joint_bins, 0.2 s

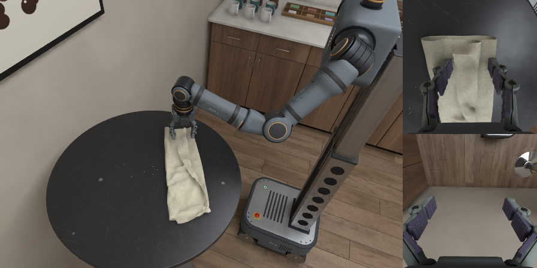R joints 3 143 112 142 -75 14, 401 -337 1417, 0 0 -100, 0 100 0, 106. L joints 27 30 80 30 -107 116, 535 397 1097, 3 -4 -100, -86 -51 0, 62. Torso joints 942. Camera 223 1088 1908, 22 -65 -73, -93 -38 5

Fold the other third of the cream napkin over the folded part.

128 128 128 128 128 128 255 131 127 123 126 130 125 163 128
